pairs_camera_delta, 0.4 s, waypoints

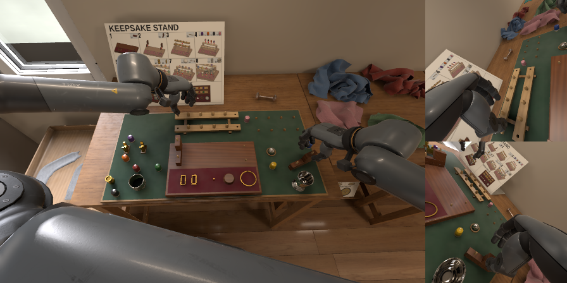R 297 29 608, 0 53 85, -42 -77 48, 30, tips 17 23 124, 26 70 125, 6 70 124, -15 70 121. L -97 -117 659, 0 52 85, -66 64 -39, 38, tips 17 -20 123, 26 -74 124, 6 -74 125, -15 -74 121. Base. Head 14 58. Camera 635, 0 -53 -85

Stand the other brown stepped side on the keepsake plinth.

R: position x=+0 y=+0 z=+0 thumb thumb_x=+0 thumb_y=+0 thumb_z=+0 index index_x=+0 index_y=+0 index_z=+0 middle middle_x=+0 middle_y=+0 middle_z=+0 ring ring_x=+0 ring_y=+0 ring_z=+0 | L: position x=+9 y=-23 z=+36 rotation rx=-0.5 ry=-13.9 rz=-22.2 grip=+1 thumb thumb_x=+0 thumb_y=+0 thumb_z=+0 index index_x=+0 index_y=+0 index_z=+0 middle middle_x=+0 middle_y=+0 middle_z=+0 ring ring_x=+0 ring_y=+0 ring_z=+0 | base forward=+0 left=+0 turn_left=+0.0
